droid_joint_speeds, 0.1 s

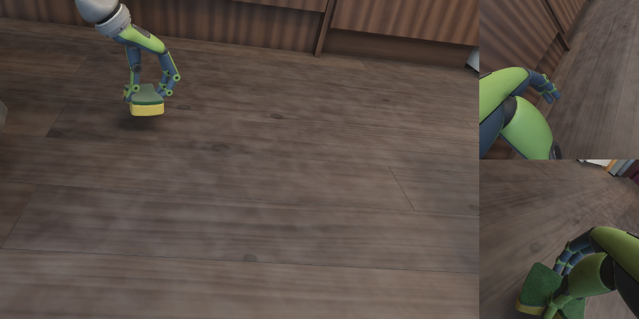R joints 13 98 10 89 32 -59 -31, 558 -125 73, 1 0 -100, 92 -40 1, 46, tips 15 9 146, 23 70 144, 6 71 144. L joints -22 79 -12 83 59 -21 -46, 713 1 280, 0 0 -100, -100 0 0, 118, tips 15 27 141, 23 -110 144, 6 -110 144. Torso joints 105. Camera 116 -732 452, 65 49 -58, 67 -73 13

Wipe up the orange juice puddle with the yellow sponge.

[0.16, -0.11, -0.13, 0.14, -0.21, 0.04, 0.12, 0.73, 0.000, 0.000, 0.000, 0.000, 0.000, 0.000, 0.000, 0.000, 0.000, 0.01, 0.03, 0.01, -0.02, -0.02, -0.01, 0.01, 0.00, 0.000, 0.000, 0.000, 0.000, 0.000, 0.000, 0.000, 0.000, 0.000, 0.012]
